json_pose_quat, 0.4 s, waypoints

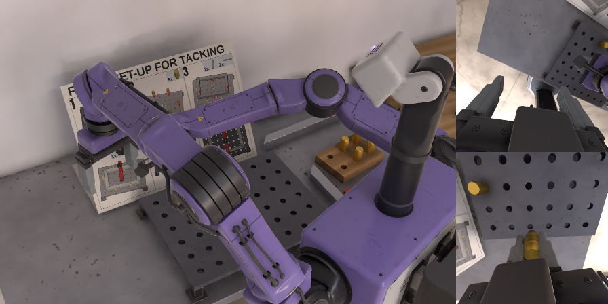R 533 85 156, -1 -1 -100, -99 13 1, 24. L 519 276 376, 0 0 -100, 0 -100 0, 94. Base. Camera -244 767 1226, 50 -55 -66, -72 -69 3
{"right": {"position": [0.533, 0.085, 0.156], "rotation": [0.007, 0.659, -0.752, 0.001], "gripper": 0.024}, "left": {"position": [0.519, 0.276, 0.376], "rotation": [0.000, -1.000, 0.000, -0.001], "gripper": 0.094}, "base": [0.000, 0.000, 0.000]}

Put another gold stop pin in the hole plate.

{"right": {"position": [0.541, 0.105, 0.101], "rotation": [0.001, 0.660, -0.751, 0.002], "gripper": 0.000}, "left": {"position": [0.518, 0.275, 0.376]}}
